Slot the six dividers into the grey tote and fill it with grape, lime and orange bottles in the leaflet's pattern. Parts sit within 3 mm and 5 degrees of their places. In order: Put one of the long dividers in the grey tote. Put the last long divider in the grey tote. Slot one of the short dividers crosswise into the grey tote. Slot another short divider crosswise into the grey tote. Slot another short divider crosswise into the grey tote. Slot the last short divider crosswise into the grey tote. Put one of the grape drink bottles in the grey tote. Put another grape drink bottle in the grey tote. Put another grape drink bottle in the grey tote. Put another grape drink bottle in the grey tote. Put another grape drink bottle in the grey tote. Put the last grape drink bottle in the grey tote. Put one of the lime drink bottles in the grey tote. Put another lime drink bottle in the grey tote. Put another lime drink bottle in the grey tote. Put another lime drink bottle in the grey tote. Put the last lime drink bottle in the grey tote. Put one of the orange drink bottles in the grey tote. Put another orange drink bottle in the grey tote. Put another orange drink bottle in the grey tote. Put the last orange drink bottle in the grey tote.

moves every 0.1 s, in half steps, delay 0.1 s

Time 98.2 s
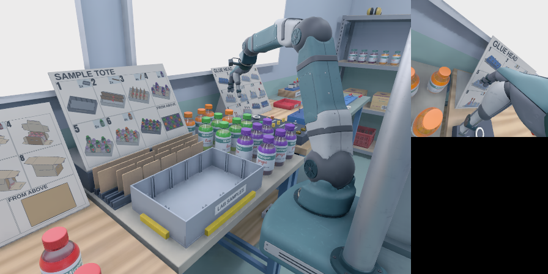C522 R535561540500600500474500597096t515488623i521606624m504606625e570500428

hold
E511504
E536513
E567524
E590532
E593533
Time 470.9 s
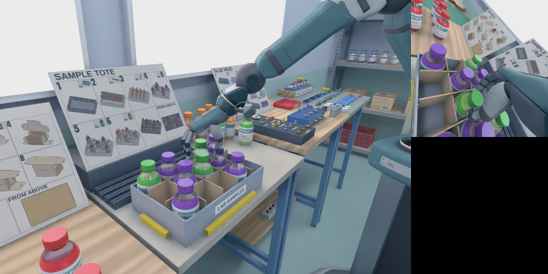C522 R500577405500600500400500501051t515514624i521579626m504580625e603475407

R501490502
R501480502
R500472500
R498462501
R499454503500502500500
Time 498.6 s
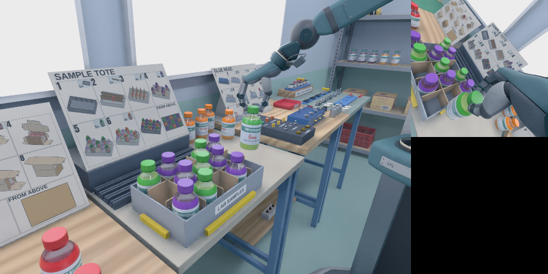C522 R538550433499600501403499525028t516525624i521568625m504567625e644459409

R488508437497486499500t501520494m500493497
R492516456498490501500
R497518476
R499512490
R499504496
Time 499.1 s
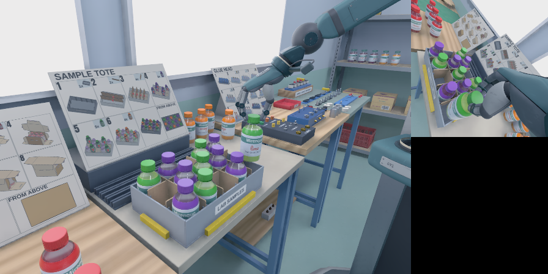C522 R536554419500600500401500514028t516525624i521569625m504567625e642459408

R501500497
hold
Rt500519494i500487496
hold
R499502503
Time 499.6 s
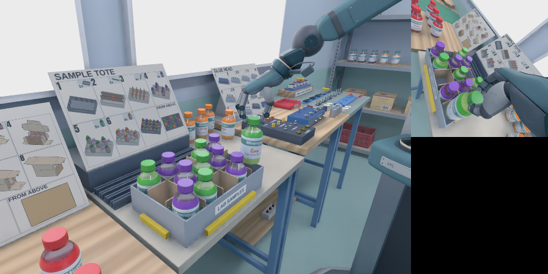C522 R536554419500600500401500514028t516525624i521568625m504567625e642459408

R497506503
R497508503
R499508503
R500510500
R500510500500500500500
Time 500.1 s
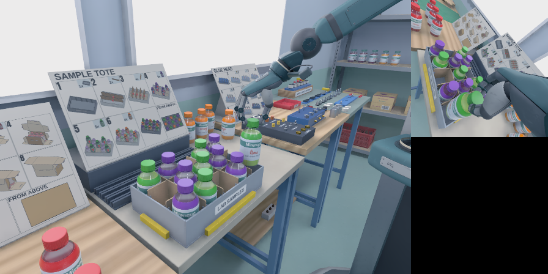C522 R535556419500600500401500514028t515525624i522568625m504567625e640460408

R502510499
R502510499
R500510500t502520495i499488497
R500508500
R500508500
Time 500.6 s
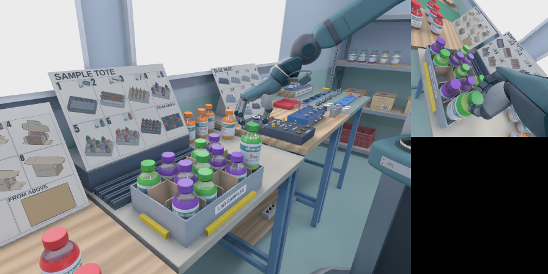C522 R535560419500600500401500514028t515525624i522568625m504567625e638460409

R500508500
R500510500
R500510500
R500508500
R500508500
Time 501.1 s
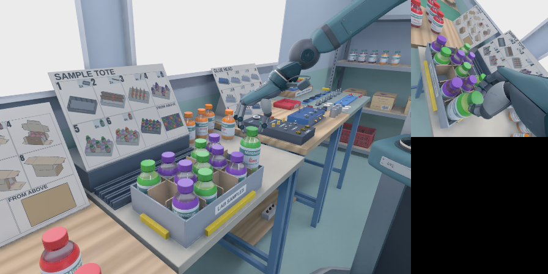C522 R535563419500600500401500514028t515525624i522568625m504567625e636460409

R500510500
R500510500
R500510500
R500510500
R500510500t503520495
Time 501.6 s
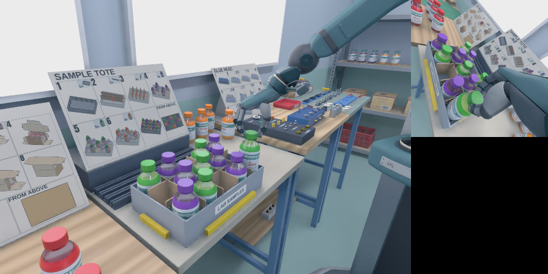C522 R535566419500600500401500514028t515525624i522568625m504567625e634461409

R500508500
R500508500
R500508500
R500510500
R500510500
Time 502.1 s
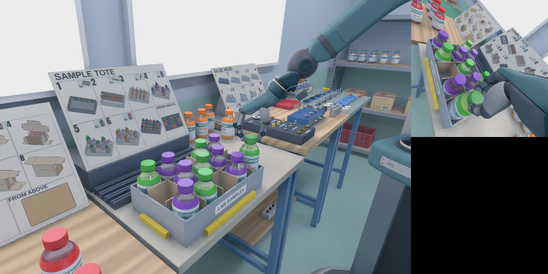C522 R535569419500600500401500514028t516525624i522568625m504567625e632461409

R500510500
R500508500
R500508500
R500508500
R500508500
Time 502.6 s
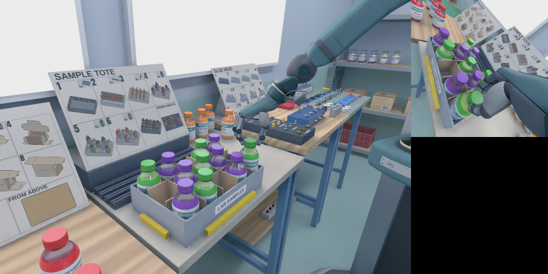C522 R535572419500600500401500514028t516525624i522568625m504567625e630462410

R500510500
R503510501
R501510502
R500508500
R500508500
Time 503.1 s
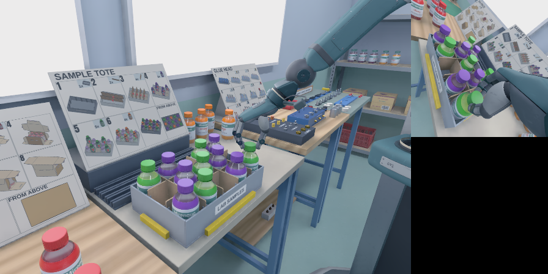C522 R535575419500600500401500514028t516525624i522568625m504567625e628462410

R500506500
R500504500
R500504500
R502504499
R502504499
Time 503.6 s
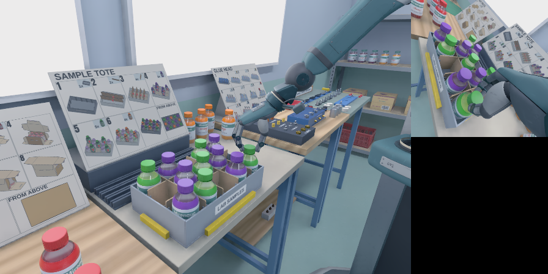C522 R535577419500600500401500514028t516525624i522568625m504567625e627463410

R500498500
R500498500
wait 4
Rt501519495
R500500500t501509498i500494499m500497499
Rt500499500i500501500m500501500
Rt500498500i500502500m500502500
Rt500496500i500504500m500504500
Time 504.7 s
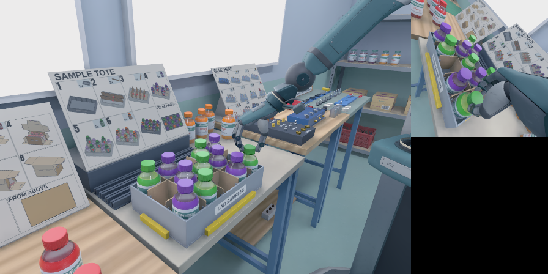C522 R535577419500600500401500514031t516523624i522570626m504569625e627463410

Rt500490500i500510500m500511500
hold
Rt499495500i499505500m500506500
hold
hold
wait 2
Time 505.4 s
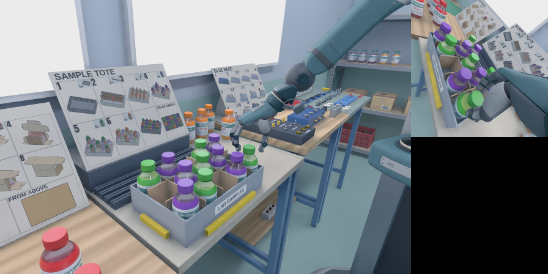C522 R535577419500600500401500514050t515514624i521580626m504579625e627463410

R500496500
R500490500
R502482499
R502472499
R500462500
R499454503
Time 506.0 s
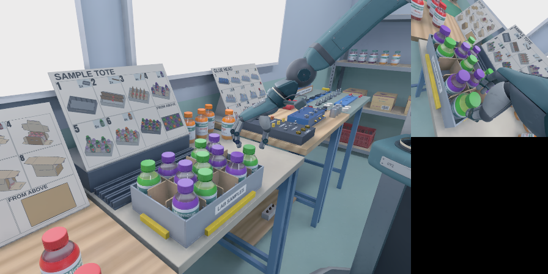C522 R535573419500600500401500514050t515514624i521579626m504579625e630462410

R499450517500504500500
R499452536500508500500
R498470561500514500500
R497490583500520500500
R496500594500520500500
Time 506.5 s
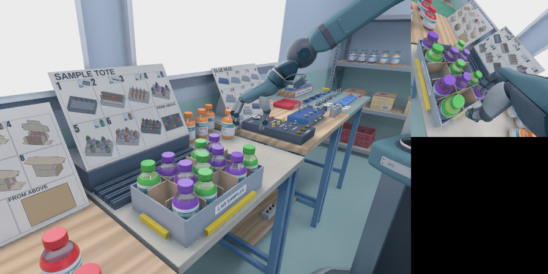C522 R535562426499600500402499520050t515514624i521579626m504579625e636460410

R495500596500520500500
R497500597500520500500
R497500597502520499500
R498500599502518499500
R498500599502518499500
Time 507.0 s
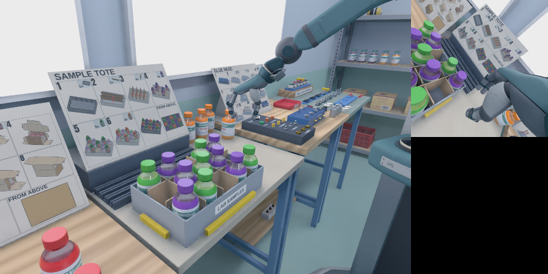C522 R533561451500600499407500538050t515514624i521579626m504579625e630462416

R498500599501518502500
R499500597503516501500
R499500597502516499500
R499502597500516500500
R499502597501516502500
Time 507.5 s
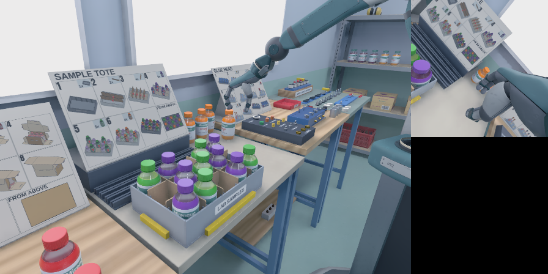C522 R531561476500600500415500552050t515514624i521579626m504579625e623466425

R499500597503514501500
R499500597502512499500
R499500597502512499500
R499500595501512502500
R498502593501512502500
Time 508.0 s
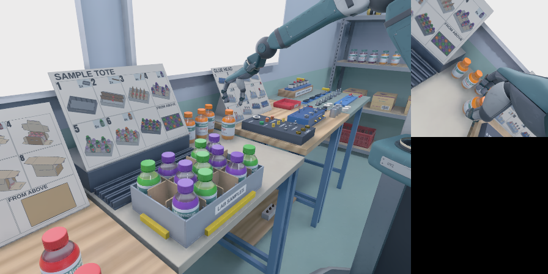C522 R530562502500600500422500563050t515514624i521579626m504579625e617473436

R500506586500510500500
R500514573500508500500
R499524544503506501500
R501532516
R503528503
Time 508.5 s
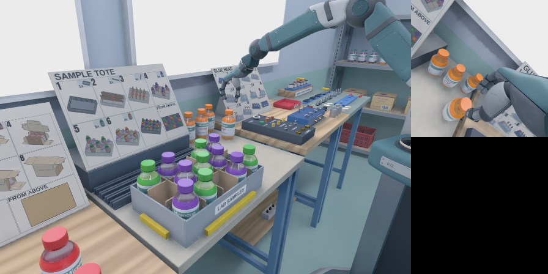C522 R528565522500600500428500570050t515514624i521579626m504579625e611482447

R502518499
R500508500500500500500
hold
hold
R500502500
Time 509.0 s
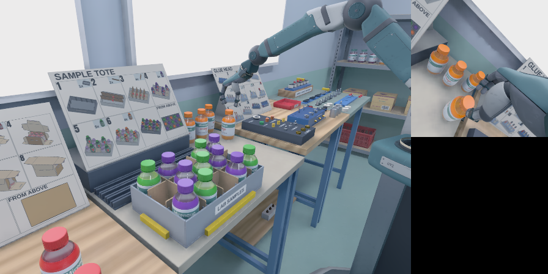C522 R529569522500600500428500570050t515514624i521579626m504579625e610483448

R499506498
R501512496
R501516496
R501518497
R499520498
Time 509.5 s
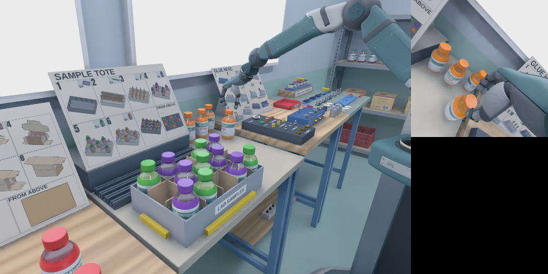C522 R529572522500600500428500570050t515514624i521579626m504579625e610483448

R499520498
R500518500
R500518500
R500516500
R500512500
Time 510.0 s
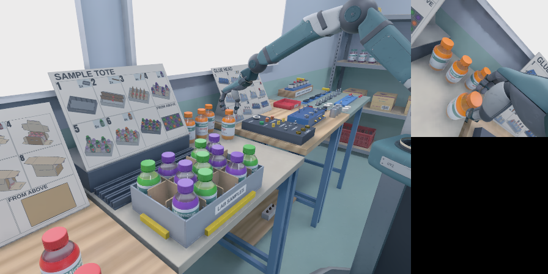C522 R529577522500600500428500570050t515514624i521579626m504579625e609485449

R500508500
hold
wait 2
Rt500507500i500495500m500495500
hold
Rt500506500i500494500m500495500
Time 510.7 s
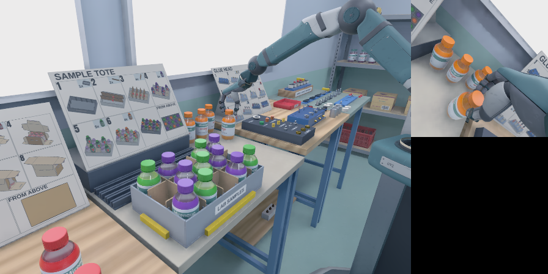C522 R529579522500600500428500570047t515516624i521578626m504578625e608486450

Rt500504500i500494500m500495500
Rt500504500i500494500m500495500
Rt500504500i500494500m500495500
Rt500504500i500499500m500495500
Rt500499500m500495500
